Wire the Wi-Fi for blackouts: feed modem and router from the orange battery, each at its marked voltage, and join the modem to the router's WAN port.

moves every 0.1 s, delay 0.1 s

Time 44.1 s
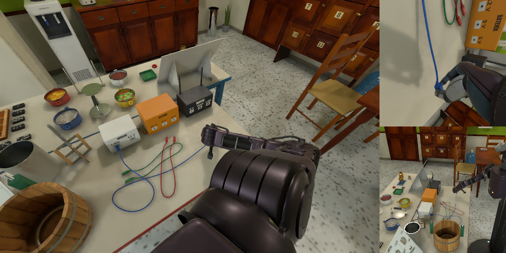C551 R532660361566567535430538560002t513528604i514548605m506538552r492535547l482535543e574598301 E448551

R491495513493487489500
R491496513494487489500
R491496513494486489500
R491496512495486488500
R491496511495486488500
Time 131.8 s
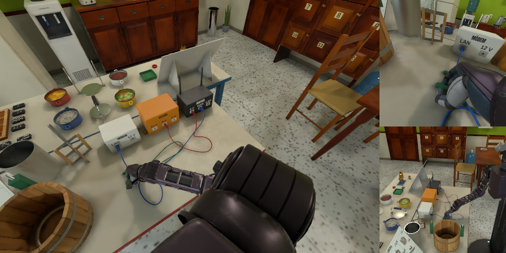C551 R437673313460587472443500582001t515528590i515547591m505536558r492534553l483533547e533626286 E448551

Rt501511495i502490494r500500498l500500498
R500499499t501512495i502489494m500500497r500500498
R500492499500501499500t502512494i502488493r500500498l500500498
R501485500499504498500t502513494m500501498r500501498e502500502
R504475501497508497500t502513493l500501498e502501500
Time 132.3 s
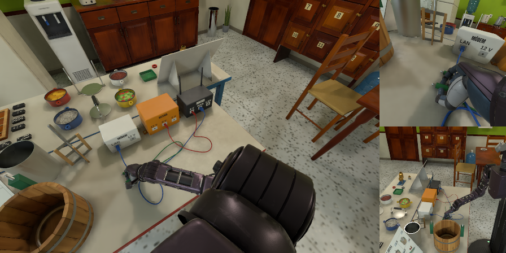C551 R437672313460588473444500583001t514528590i516546592m505536554r492534550l482534545e533626286 E448551

R507467503496511496500t502514493i503487492
R511464504495515495500t502515492i503486491m500501499r500501499
R513465506494517495500t503517491i504485490
R514468507493518496500t503519489i504483488
R513471508493517496500t503520488i504482487r500501499e496498506
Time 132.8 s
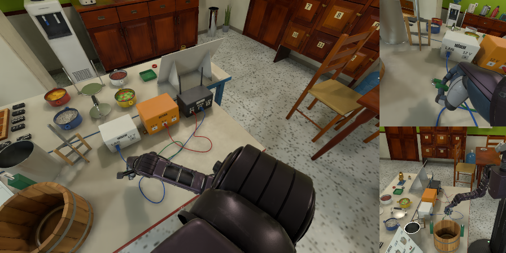C551 R442656315461588474463510592002t514528590i516546592m505538552r492535548l482535543e533627284 E448551

R511477507494514498500e510481547
R510483508495512499500e521458584
R513489509494512498500e519444589
R519490513493514498500e514446566
R522489516492516499500e515456542
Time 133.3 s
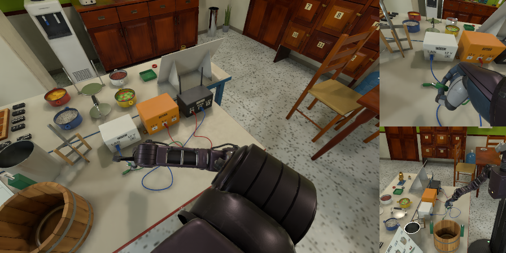C551 R448645319457587476488521597001t514528591i516546592m505538552r492536547l482535543e537613309 E448551

R523490517491516501500e518465527
R523493519490517502500e521474516
R523498521490517503500
R522501523490517503500
R520504524490516504500
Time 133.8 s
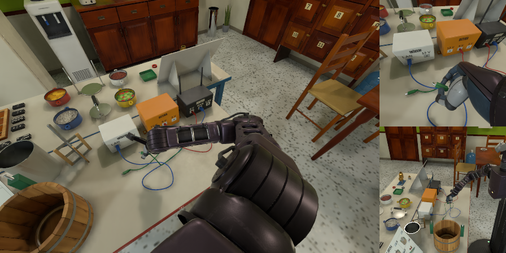C551 R460641328448582476515537592001t514528591i516546592m505538552r492536547l482535543e547597322 E448551

R519506525491516504500
R516508524491517504500
R512509524491517503500
R508511523492517503500
R505511523492517503500
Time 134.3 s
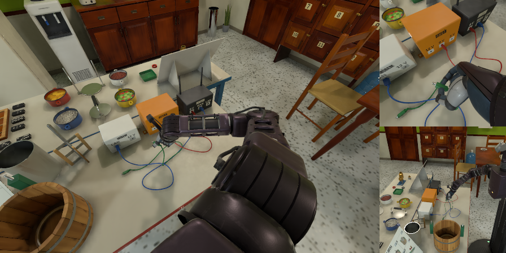C551 R468644341435574480538553576001t514528590i516546592m505538552r492536547l482535543e554592322 E448551

R501513524493518503500
R497513525493518503500e488509499
R494515525493518503500
R492516525494518504500
R491516523496516504500
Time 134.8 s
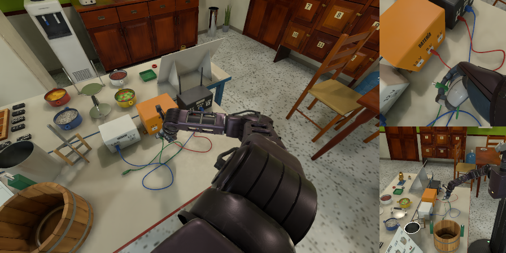C551 R468652355427568492555565552001t514528590i516546592m505538552r492536547l482535543e550597321 E448551

R492514520497513503500
R495509512498508502500
hold
R500500500
hold
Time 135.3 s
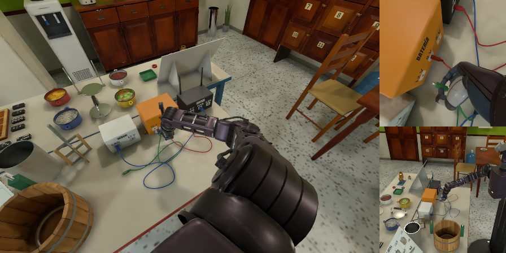C551 R465657364423564502560571537001t514528590i516546592m505538552r492536547l482535543e543602320 E448551

hold
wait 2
R498504501499500500500
R496509504497500500500
R494514507495500500500
R493515509495500500500
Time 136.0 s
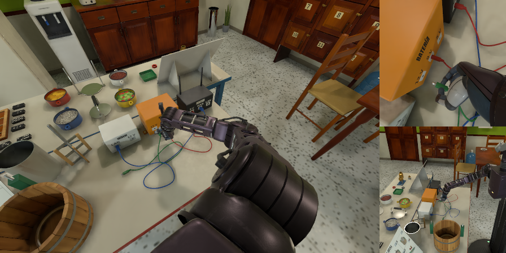C551 R465659365423564501560571536001t514528590i516546592m505538552r492536547l482535543e541602320 E448551

R494511508495500500500
R495506506496500500500
R497502504
R497500504
R497499505
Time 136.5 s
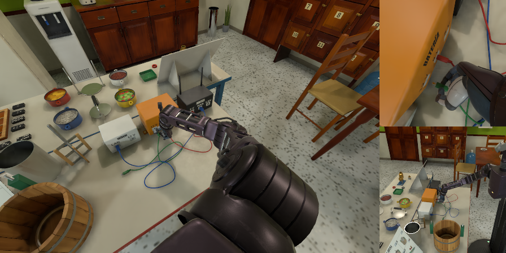C551 R462664368423563496560574531001t514528590i516546592m505538552r492536547l482535543e533604321 E448551

R496499504
R497499504
R497500503
R498500503
R498499502
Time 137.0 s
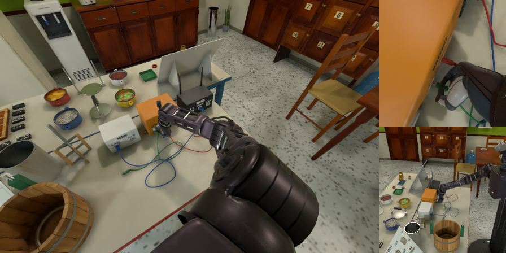C551 R461664371423564496560574531001t514528590i516546592m505538552r492536547l482535543e530603321 E448551

R498499502
R498499502
hold
hold
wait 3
R498498502499501499500
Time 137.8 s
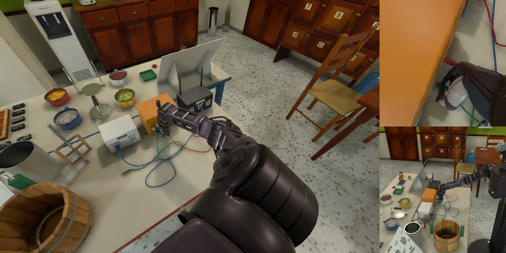C551 R460664372423564497560574531001t513529590i516546592m505538552r492536547l482535543e529603322 E448551

R496498503
R495498504498502499500
R495498504498502499500
R495498505499502499500
R495499506
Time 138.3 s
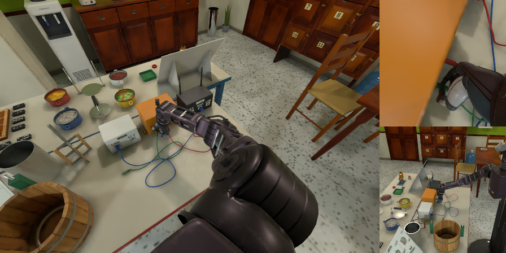C551 R459664373424565497562574527001t512529590i516547592m505538552r492536547l482535543e526603323 E448551

R494498506
R495499506
R496499506
R496499505
hold
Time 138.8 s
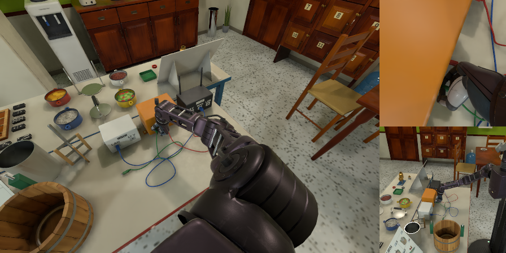C551 R458664374425566497563573526001t511529590i515547592m505538552r492536547l482535543e523603323 E448551

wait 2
R497499502t503510495i502489494
R499499499t501500500i500499500
Rt500498500i500502500
R499499500t499496500i499504500
R501497499t500491501i499510499m500499502r500500501l500500501
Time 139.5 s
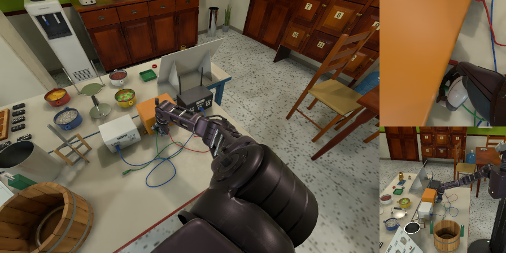C551 R459664373424565498563573526003t512527590i515549592m505538552r492536547l482535543e525603322 E448551

R505494499t501491501i498510499m500499505r500497503l500499504
R511491499t502497500i498509498r500498505
R515489497500499500500t502501500i499506499m500500505r500499503
R513486494502493498500m500500505r500500502l501498503
R506484490504487496500t501501500m500500505r500500502l501499503
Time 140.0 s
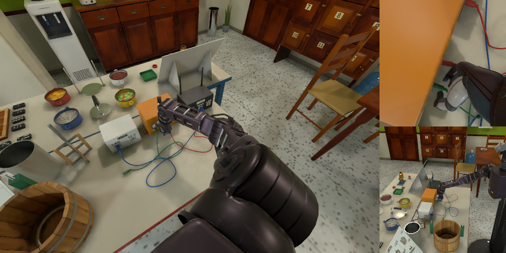C551 R462660372424565497562573527014t513521591i514558590m505537558r492534551l482534547e530602323 E448551

R498487486506484494500
R491492482507483495500i500499501r500500502e504495504
R488495480508481495500i500497501r500500502l500500501
R488497481508481496500i500496501
R488498481509482497500r500500502
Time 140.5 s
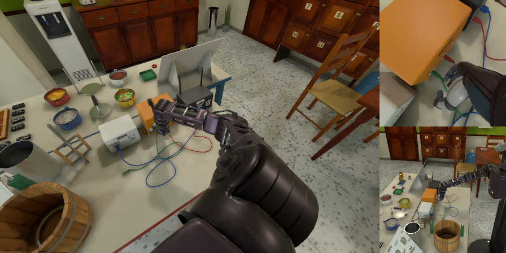C551 R460656364434573484556563554013t514522591i514559592m505537562r492534554l482532550e534599324 E448551

R487498481509483497500
R488499481509482498500
R488499481509482498500
R489501481509482499500
R488500481509483500500
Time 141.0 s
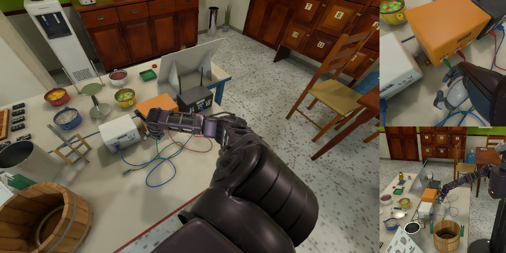C551 R454655355444579477538550578012t514522591i514557592m505537562r492534556l482532550e534600324 E448551

R489501481509483500500
R489501481509482501500
R489501481510482502500
R490501480510483502500
R490502480510483502500
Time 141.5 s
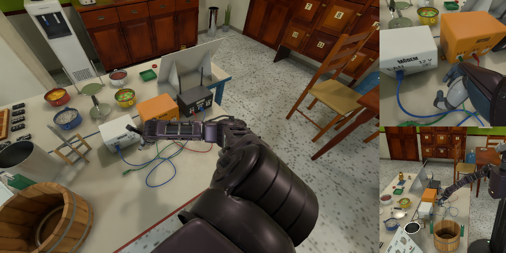C551 R449656345451583474510535593012t514522591i514557592m505537562r492534556l482532550e534602322 E448551

R490503480510482502500e501500499
R490503481509483502500
R490503481509483502500
R490504480509482502500
R490504480509482503500
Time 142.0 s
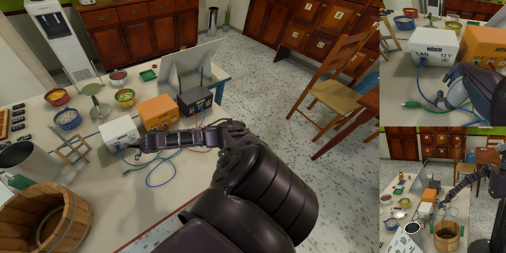C551 R444658336456586474479519596012t514522591i514557592m505537562r492534556l482532550e535603321 E448551

R490506480509483503500
R490508481509483503500
R491512485508483504500
R492514488506485504500
R496510492503491502500
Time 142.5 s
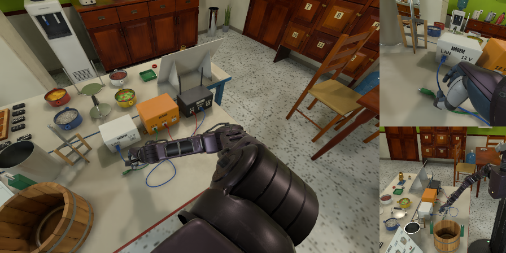C551 R439663327459588474450502586012t514522591i514557592m505537562r492534556l482532550e534605319 E448551

hold
R500500499
hold
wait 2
R495503497
R490506494500499500500
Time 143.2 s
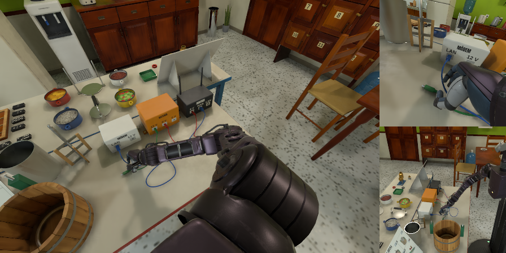C551 R438665326460588473445500584012t514522591i514557592m505537562r492534556l482532550e533606319 E448551

R485510491
R484513490
R489514492501499500500
R495512496
R500509498
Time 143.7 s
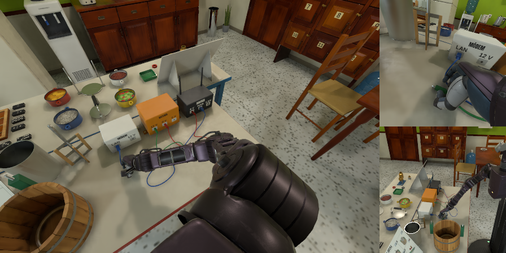C551 R432671322460588473444500583012t514522591i514557592m505537562r492534556l482532550e527610315 E448551

R500506498
R500504499
Ri500499499
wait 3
Rt501505500i501495500
hold
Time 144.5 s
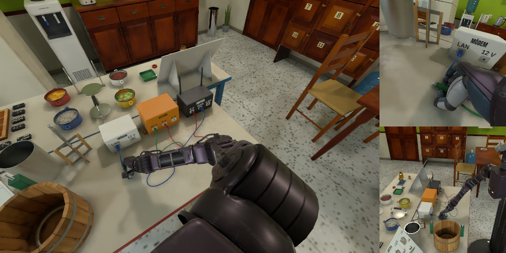C551 R432673322460588473444500583012t514522590i514557591m505537562r492534556l482532550e526612314 E448551

hold
Rt500502500i500495500
Ri500495500
Rt500496500i500497500
Rt500502498i501495497m500500499r500500499
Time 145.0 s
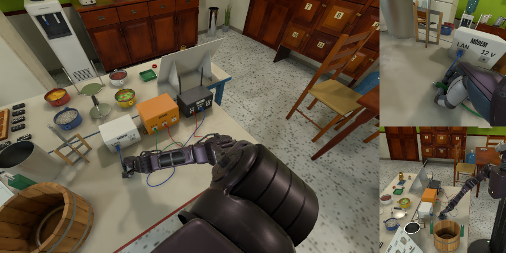C551 R432673322460588473444500583006t515527591i515554592m505537562r492534556l482532550e526612314 E448551

Rt500502500i500499499m500499500r499500500
hold
Rt500502501m500500501
Rt500503500
Ri500500501
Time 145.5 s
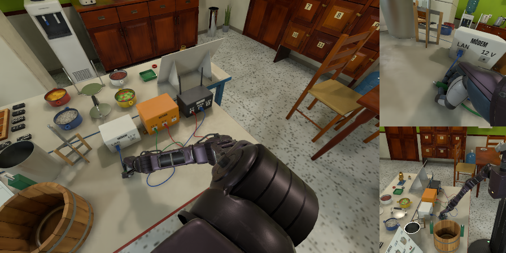C551 R432673322460588473444500583004t515528591i515553591m505536562r491534555l482532550e526612314 E448551

Rt500503500i500500501r501500500
Rt500503498i501495498m500500499
Rt501510494i502488494m500500497r500500498l500501498
Rt502516489i504482489l501500498
Rt502516490i504482489m500500497r500500497
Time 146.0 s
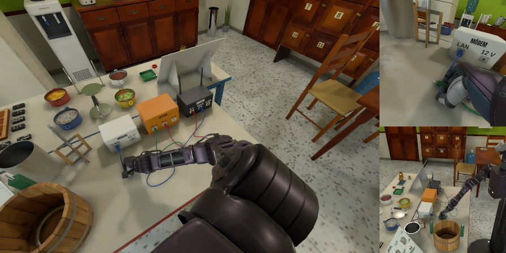C551 R432673322460588473444500583000t515532589i515552591m505537561r492534555l482533550e526612314 E448551

Rm500500497l501500498
R500500498r500500498
R500499498m500500497r500500498l500500498
Rr500500498l500500498
hold
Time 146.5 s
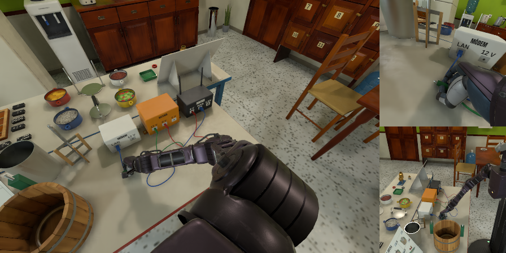C551 R432673322460588473444500583000t515533589i515551591m505537557r492534552l483533547e526612314 E448551

Rm500500498r500500498l500500498
hold
hold
R503493501499501500500m500501498r500501498l500501499e503494507
R507487504497503499500
R515482511495507498500
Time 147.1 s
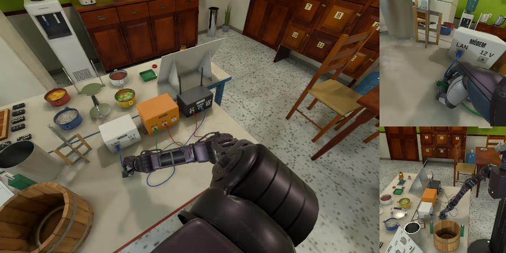C551 R433671322460588473445501583000t515532589i515551591m505537553r492534548l482533544e527611315 E448551

R524480518494510496500
R532478523492512495500
R537477526490514495500r499501499l500501500
R539478527489515495500
R540480526489516495500e527469515
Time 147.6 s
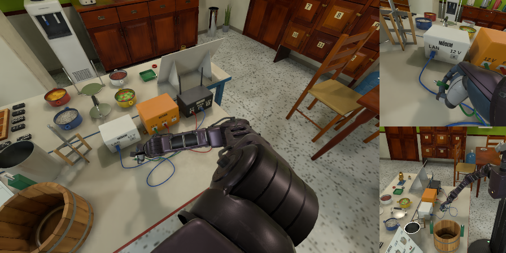C551 R448660333460586469463517592000t515532589i515551591m505538553r492535547l482534543e538601322 E448551

R538482524489516496500
R535484522489516497500
R532486518490517497500
R528486515490517498500
R524488511491517499500
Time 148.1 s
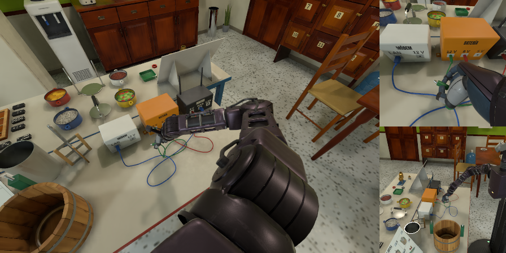C551 R466652344455582465493536593000t515532589i515551591m505538553r491535547l482535543e550587327 E448551

R520490509491518499500
R514493506492518500500
R509494505492518501500
R504497503493519501500
R498499501493519502500
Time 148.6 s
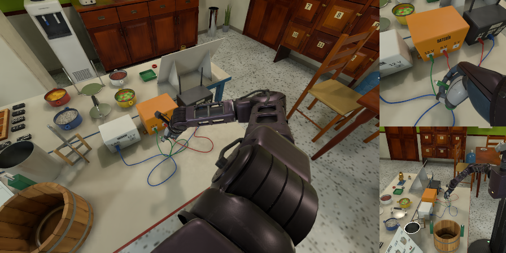C551 R474648349444577469522550584000t515532589i515551591m505538553r491535547l482535543e556580327 E448551

R490501500494518502500
R484504500494518502500
R476507500494519502500
R469510499494519503500e472527497
R463512498495519503500
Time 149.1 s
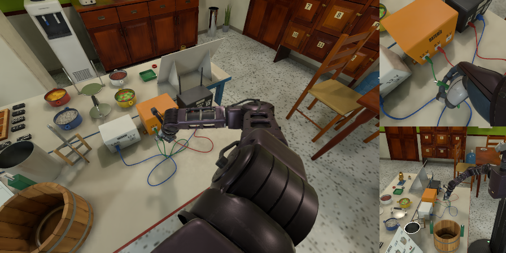C551 R466650350432571481545560566000t515532589i515551591m505538553r491535547l482535543e551588326 E448551

R458513497495519503500
R458512495496518504500
R460511493496516504500
R467509493497513504500
R476506494498510503500
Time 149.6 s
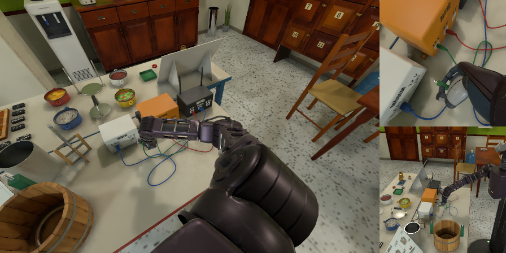C551 R446656348424565498558569544000t515532589i515551591m505538553r491535547l482535543e531602322 E448551

R487503496499506502500
hold
hold
hold
hold
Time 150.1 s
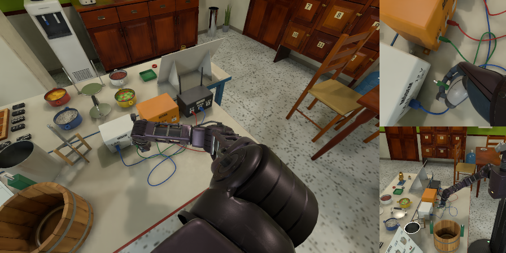C551 R441657348423564503559571538000t515532589i515551591m505538553r491535547l482535543e525606320 E448551

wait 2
R497504501500499500500
R495509504499498500500
R492513508499497500500
R491514510499497499500
R492511508500497499500
